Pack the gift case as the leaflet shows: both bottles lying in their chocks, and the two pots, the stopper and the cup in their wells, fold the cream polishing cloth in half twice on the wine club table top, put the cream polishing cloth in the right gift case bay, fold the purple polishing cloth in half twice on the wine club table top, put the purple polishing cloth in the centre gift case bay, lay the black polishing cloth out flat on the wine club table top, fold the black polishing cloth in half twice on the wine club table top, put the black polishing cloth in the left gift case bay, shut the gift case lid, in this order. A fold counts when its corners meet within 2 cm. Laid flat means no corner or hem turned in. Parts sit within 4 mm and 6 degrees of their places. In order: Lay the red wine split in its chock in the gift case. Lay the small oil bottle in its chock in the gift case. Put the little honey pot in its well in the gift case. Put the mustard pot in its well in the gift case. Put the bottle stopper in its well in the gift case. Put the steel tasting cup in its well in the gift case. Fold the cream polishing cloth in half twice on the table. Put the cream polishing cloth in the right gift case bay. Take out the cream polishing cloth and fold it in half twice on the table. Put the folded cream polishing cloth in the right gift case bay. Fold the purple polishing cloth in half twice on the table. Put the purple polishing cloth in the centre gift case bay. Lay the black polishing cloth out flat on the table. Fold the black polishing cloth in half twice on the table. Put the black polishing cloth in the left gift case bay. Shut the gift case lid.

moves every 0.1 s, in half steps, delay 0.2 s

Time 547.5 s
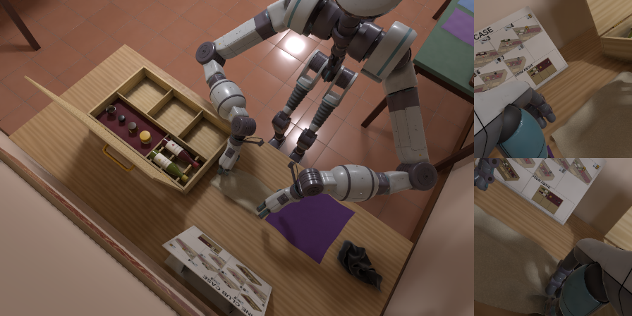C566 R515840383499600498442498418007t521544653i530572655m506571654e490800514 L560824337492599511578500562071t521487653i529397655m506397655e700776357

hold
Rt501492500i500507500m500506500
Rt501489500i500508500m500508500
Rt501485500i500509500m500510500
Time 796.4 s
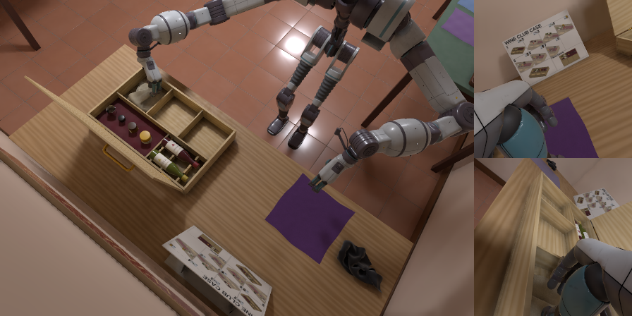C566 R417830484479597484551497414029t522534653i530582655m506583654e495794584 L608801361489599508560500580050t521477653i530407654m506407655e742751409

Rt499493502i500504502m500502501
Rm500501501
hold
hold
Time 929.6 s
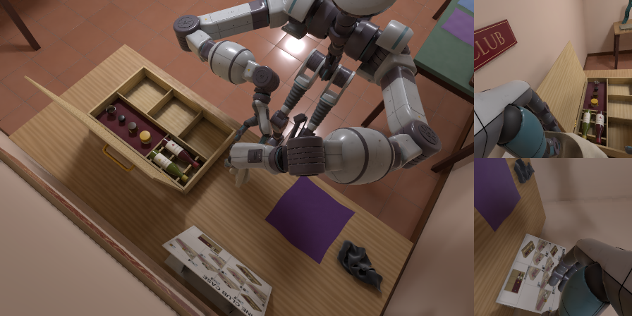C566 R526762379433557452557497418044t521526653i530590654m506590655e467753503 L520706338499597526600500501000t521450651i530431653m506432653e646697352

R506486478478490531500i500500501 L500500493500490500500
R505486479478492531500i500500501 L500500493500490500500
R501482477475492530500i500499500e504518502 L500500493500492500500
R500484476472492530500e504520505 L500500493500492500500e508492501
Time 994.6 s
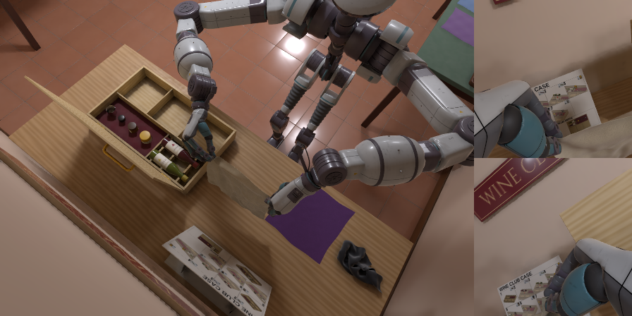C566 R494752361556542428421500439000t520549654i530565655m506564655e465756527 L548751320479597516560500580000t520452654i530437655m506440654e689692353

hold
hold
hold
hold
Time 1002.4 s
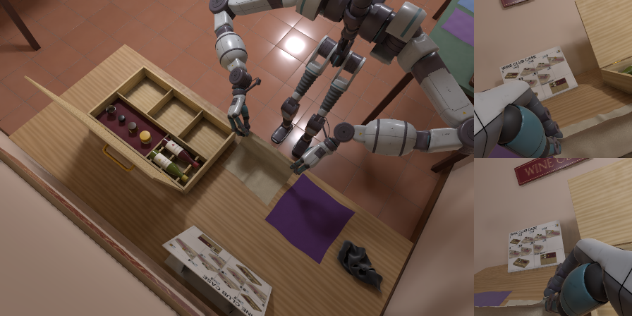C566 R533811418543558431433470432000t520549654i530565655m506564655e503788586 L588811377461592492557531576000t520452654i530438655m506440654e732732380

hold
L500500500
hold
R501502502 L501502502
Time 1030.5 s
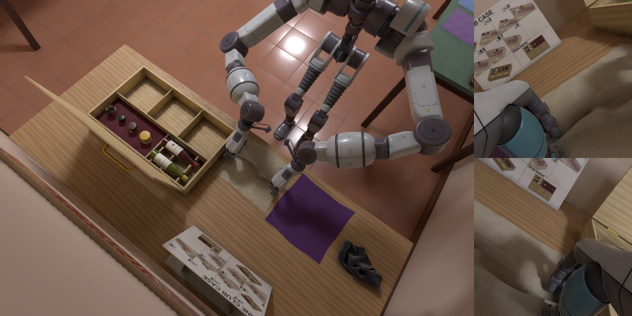C566 R523840403500600500435500424018t522536653i530575655m506573655e518804536 L571840364499600501564500577015t522464654i530431655m506427655e694736380

Rt499505500i500493499m500494500 Lt500491499i500505499m500505500
Rt499505500i500493500m500494500 Lm500505500
R498506501t500505500i500495500m500494500 Lt500493500m500506500
Rt500506500i500495500 Lt500492499m500506499
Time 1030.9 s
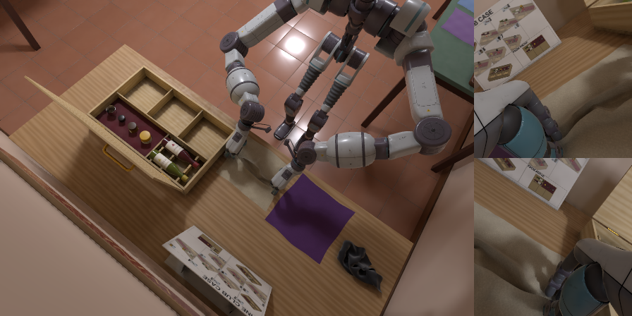C566 R523840403500600500435500424005t522541653i530567655m506566655e518804536 L572840364499600501564500577002t522458654i530438655m506433655e694736380

R497508500t500507499i500496499 Lt500490499
Rt500507498i500495498m501497498 L500506497t500489498
Rt500512496i499492497m501496497 Lt500491498i500504499
Rt501516495i499489496m501495497 Lt501487496i499508497m500503499
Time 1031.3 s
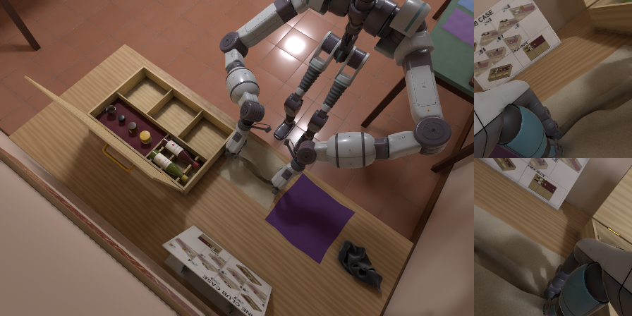C566 R523840403501600500436500424000t522543654i530564655m505562656e518804536 L571840364499600501564500577000t521456655i530437655m506438655e694736380

R497506500 Lt501483494i499512496m500505498
L499508498t501482494
hold
hold
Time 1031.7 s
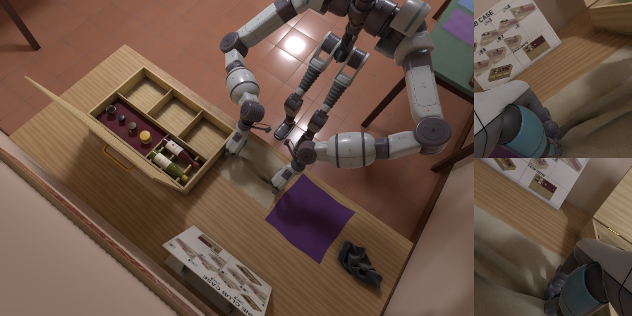C566 R523840403501600500436501424000t521545654i530562655m506561654e518804536 L571840364499600500564500577000t521455655i530438655m506440654e694736380

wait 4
R498500501 L500500497
R498494501500498500500 L500494497500498500500
R499484498500496500500 L500484497501496502500
R500476497500494500500 L502476499501494502500
R502470499500494500500 L503472500501494502500
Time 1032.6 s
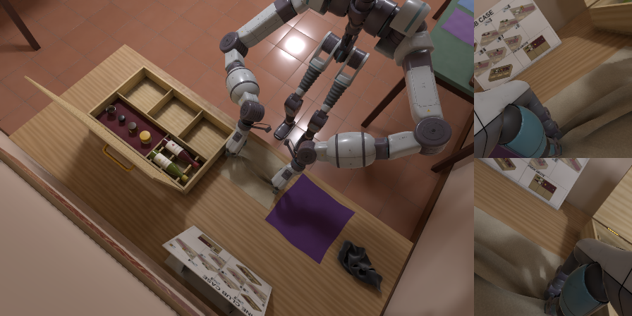C566 R523839403501600500436501423000t521545654i530561655m506560654e518804536 L571839364499600500564500577000t521454655i530437655m505440654e694736380

R502472499500496500500 L504474502502496503500
R500470497500496500500 L504474502502496503500e512484499
R500470497 L504472499
R500468500499498496500 L503470500504498502500
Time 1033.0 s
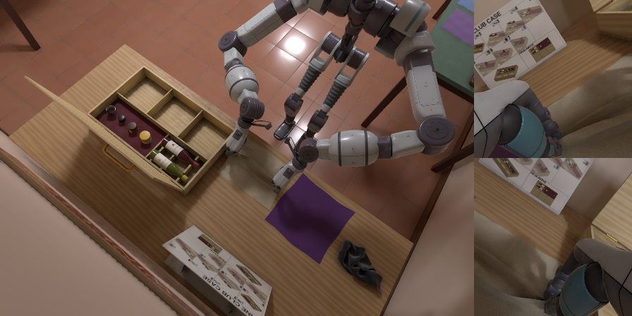C566 R523834403500600500439500421000t521545654i530562655m506560654e517802535 L572834364498600501561500579000t521454655i530437655m505440654e696734380

R501466502498500494500 L504466502
R501464502496500495500e491486501 L504466502504500505500
R501464502498500497500 L504464502504500505500
R500462503498500497500 L503464500504500505500
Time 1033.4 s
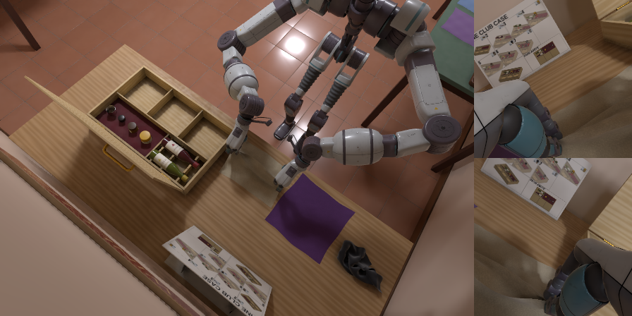C566 R523827402502600499440501420000t521545654i530562655m506560654e515800534 L572828364496600503560500580000t521454655i530437655m505440654e699731380

R501464504498500497500 L502464503
R501462504498500497500 L505462504504500502500e516478501
R501458504498500497500 L506458505e517474503
R504454505498500497500 L507454507502500503500e520476503
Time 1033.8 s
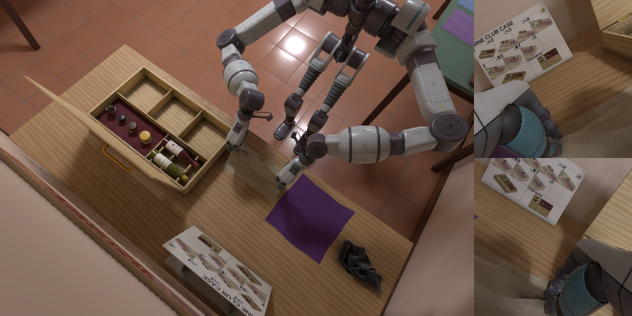C566 R524819403505600497440501420000t521545654i530562655m506560654e513798534 L573820365493600505560500580000t521454655i530437655m505441654e703728380

R505452504498500497500 L507454507e520478503
R506456505499500496500 L507458507503500500500e517480503
R504452505499500496500 L505452504503500500500e517478503
R504452505498500497500 L505450506501500502500e517476503
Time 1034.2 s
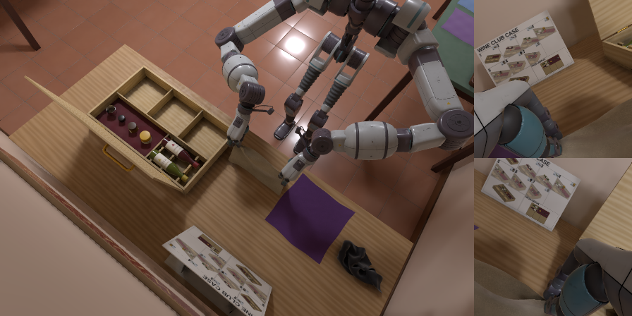C566 R524810404507600495440500420000t521545654i530562655m506560654e512795534 L574811366491599507560500580000t521454655i530437655m505441654e707723381

R506458508 L506454508501500502500e517480503
R505462504499500498500 L504460505e512482503
R501472502499500498500 L501472502501500502500e507486503
R500490500
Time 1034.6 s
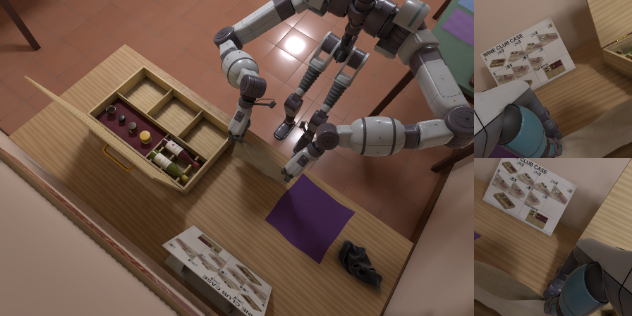C566 R526801405509599494440501420000t521545654i530562655m506560654e510793533 L576801368490599508560500580000t521454655i530437655m505441654e710719382

L500502500
R499498498
hold
hold
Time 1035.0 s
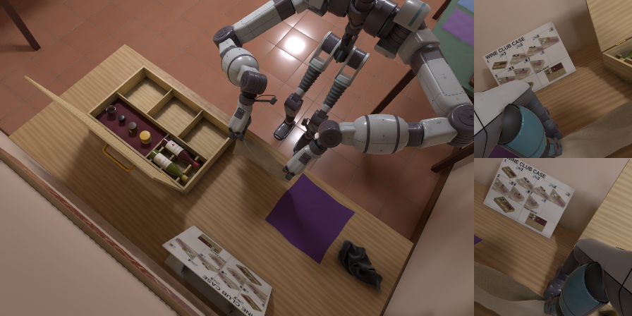C566 R526797405510599493440501420000t521545654i530562655m506560654e510791532 L576798368489599508560500580000t521454655i530437655m505441654e711717382

hold
hold
hold
hold
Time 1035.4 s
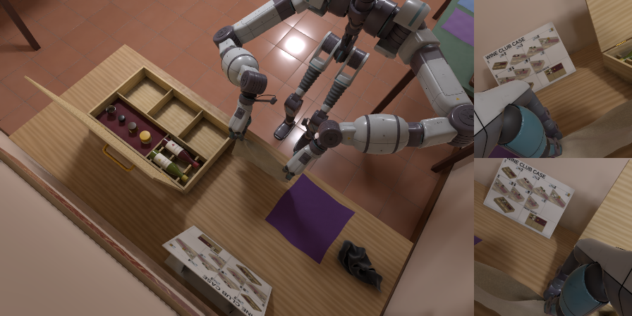C566 R526797405510599493440501420000t521545654i530562655m506560654e510791532 L576798368489599508560500580000t521454655i530437655m505441654e711717382

hold
hold
hold
hold
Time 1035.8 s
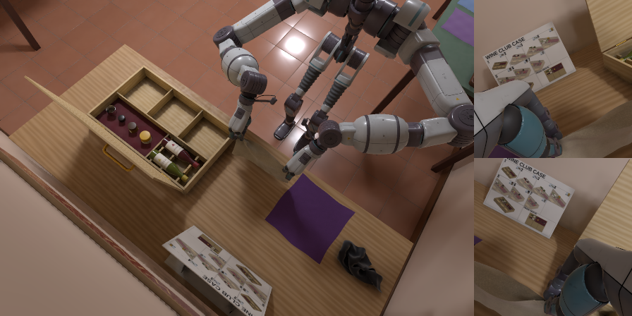C566 R526797405510599493440501420000t521545654i530562655m506560654e510791532 L576798368489599508560500580000t521454655i530437655m505441654e711717382

hold
hold
hold
hold
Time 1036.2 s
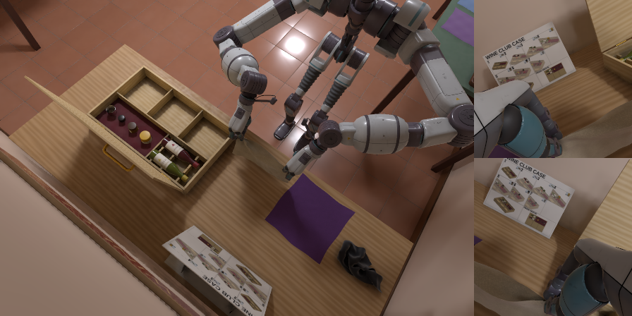C566 R526797405510599493440501420000t521545654i530562655m506560654e510791532 L576798368489599508560500580000t521454655i530437655m505441654e711717382

R506500508498500501500 L506500508
R514500517 L513500518498500501500
R523502528497500502500 L521500526497500502500
R526500533495502504500 L526500533495500504500
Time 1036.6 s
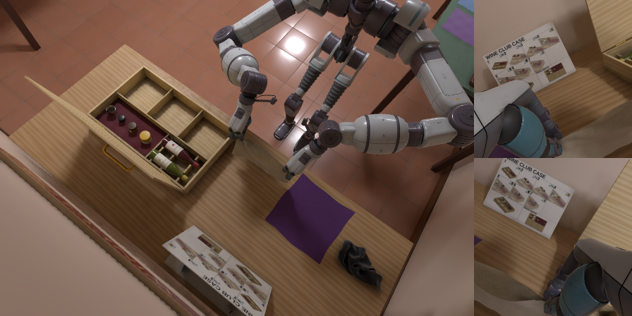C566 R526797406510599493440500420000t521545654i530562655m506560654e510791532 L576798368489599508560500580000t521454655i530437655m505441654e711717382

R527502537495502504500 L529502533495500504500
R526502536495500504500e496504532 L529502533495500504500e531504505
R525502534495500504500 L526502533496498505500e529502506
R525502534497500502500 L527500530
